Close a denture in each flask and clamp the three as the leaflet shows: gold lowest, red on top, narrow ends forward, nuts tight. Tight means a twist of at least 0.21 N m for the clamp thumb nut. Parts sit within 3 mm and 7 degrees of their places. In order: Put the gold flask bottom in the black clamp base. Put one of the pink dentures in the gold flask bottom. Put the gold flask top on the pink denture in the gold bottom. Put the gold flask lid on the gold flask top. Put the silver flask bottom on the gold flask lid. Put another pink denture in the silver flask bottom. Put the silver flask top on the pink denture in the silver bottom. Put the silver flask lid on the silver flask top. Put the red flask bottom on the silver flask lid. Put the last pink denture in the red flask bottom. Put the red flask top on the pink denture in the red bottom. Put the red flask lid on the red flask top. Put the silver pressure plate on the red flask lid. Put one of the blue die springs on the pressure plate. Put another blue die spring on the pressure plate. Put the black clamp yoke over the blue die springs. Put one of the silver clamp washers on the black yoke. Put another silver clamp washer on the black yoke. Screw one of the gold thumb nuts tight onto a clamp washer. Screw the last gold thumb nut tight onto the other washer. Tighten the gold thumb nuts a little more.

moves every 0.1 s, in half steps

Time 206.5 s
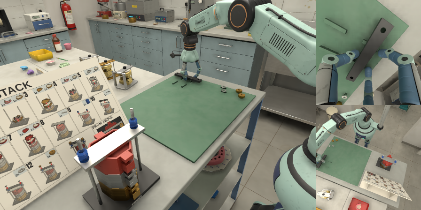C532 R533610502500600500566500575044t500470647i526515646m474515647e570523427

Rt500499500i490494500m511494500
Ri490494500m510494500
Rt500504499i498499499m503497498
R498500500t500514496i492495495m509494494
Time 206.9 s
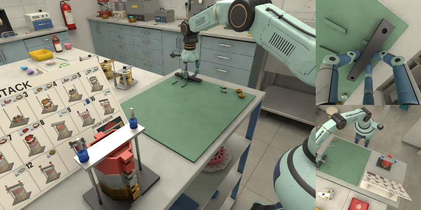C532 R534610502500600500566500575030t500470647i518510647m484510647e570523427

Rt500520493i486492490m515491489
Rt500519492i483489489m517489488
Rt500519492m514487491
Rt500520492i494489496m507488495
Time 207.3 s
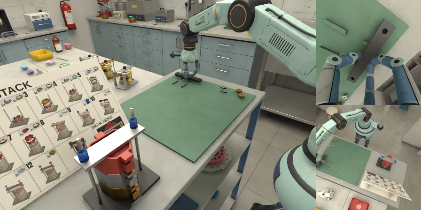C532 R533610502500600500566500575016t500475647i508510641m494509641e570523427

Ri493491495m508490494
hold
hold
hold
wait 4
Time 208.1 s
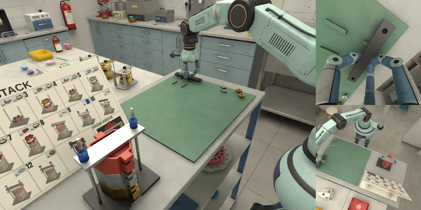C532 R533610502500600500566500575016t500476647i508510642m494510642e570523427

R500492500
R500482498
R497464492500498500500
R492452481500496500500
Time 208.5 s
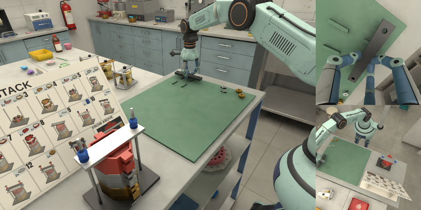C532 R533607502500600500566500575016t500476647i508510642m494510642e571521426

R485444462500490500500
R475446440500484500500
R467452421498478500500
R463458411498476500500
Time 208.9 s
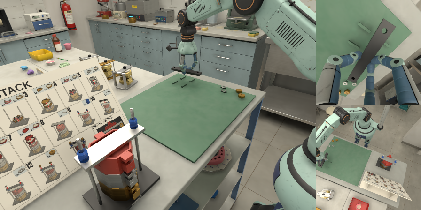C532 R529596491500600500558499581016t500476647i508510642m494510642e570508417

R461460405498476500500
R464464403496474498500
R464466401496474498500
R464466403498474500500
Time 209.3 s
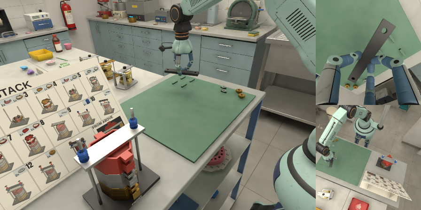C532 R520588468502600499540500592016t500476647i508510642m494510642e568495403

R463464405498474500500
R463464407496476500500
R461466407496476500500
R461468407498474500500
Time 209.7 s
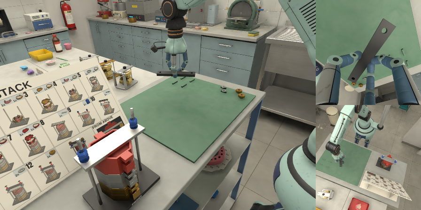C532 R512580447502600499521501598016t500476647i508510642m494510642e569487391

R461468405498474500500
R461468407496476500500i493490494m507488494
R463468409496474500500
R463466407496474500500
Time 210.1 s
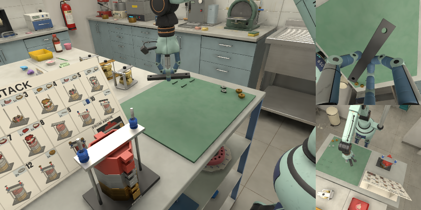C532 R503574426503600498501502600016t500476647i508510642m495510642e569482381

R463466407496476500500
R463466407498476500500
R463468407498474500500
R463468407496474500500
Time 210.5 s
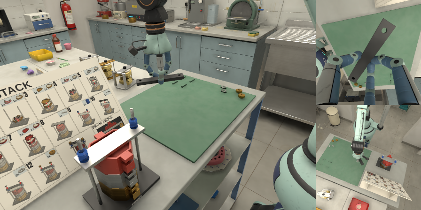C532 R495567406504600498482503598016t500476647i508510641m495510642e569479373

R461466407496474501500
R461466408496476501500
R461466407496476500500
R463470409496474500500
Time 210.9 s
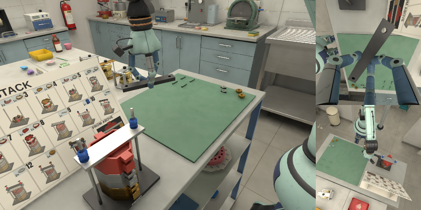C532 R487560385504600497464504593016t500476647i508510641m495510642e567479367

R461468408496474500500
R463466409498474500500
R463468407498474502500
R463472405496476501500
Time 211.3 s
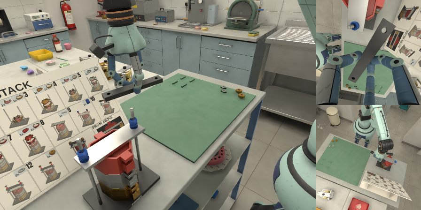C532 R478553365505600497446505584016t500476647i508510641m495510642e562481361

R464478403496476500500
R463484405496474500500m505488494
R466496413496476501500
R473508428498482502500
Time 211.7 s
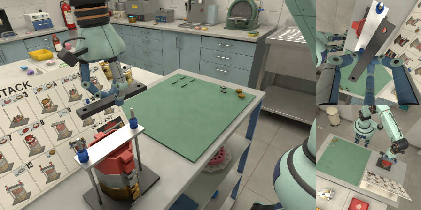C532 R471550344506600495431507572016t500476647i507510641m495510641e554486353

R482518453498488500500
R489522474498492500500
R493518489
R497510494
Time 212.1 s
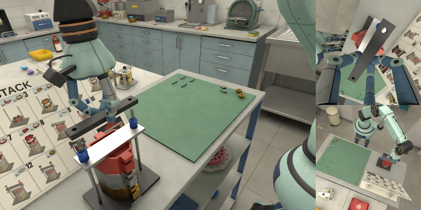C532 R468554337506600495426508567016t500476647i507510641m495510641e550489350

R500504498
hold
hold
R500498500
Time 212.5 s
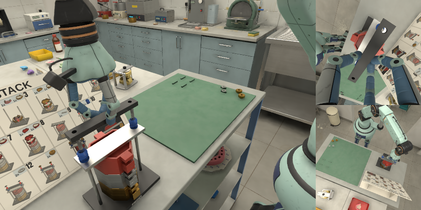C532 R467555337506600495426508567016t500476647i507510641m495510641e550489350

R500498500498498500500
R502498500495500493500
R502498502492500487500
R500502502493500491500
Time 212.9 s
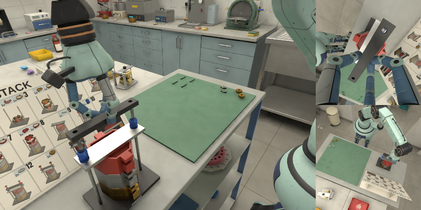C532 R468555336511599492427513567016t500476647i507510641m495510641e548491351

R500504502t500520491i494489495m505487495
R502504500
R502506500
R502508500
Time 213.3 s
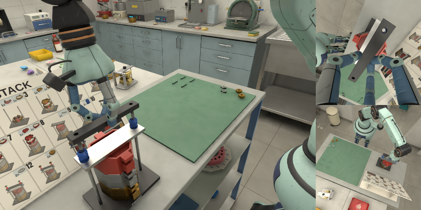C532 R468557337512599490427515567016t500476647i507510642m495510642e547491351

R500510500
R500508500
R500508500
hold
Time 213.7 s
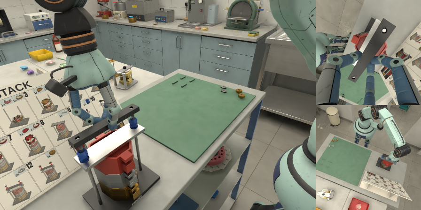C532 R468559336512599490427515567016t500476647i507510642m495510642e547491351

hold
hold
R500504500
R500510500
R500514500
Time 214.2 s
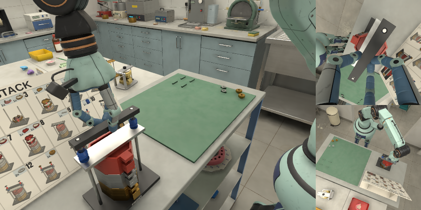C532 R468561336512599490427515567016t500476647i507510642m495510642e547492351

R502516500
R502516500
R500512500
R500508502
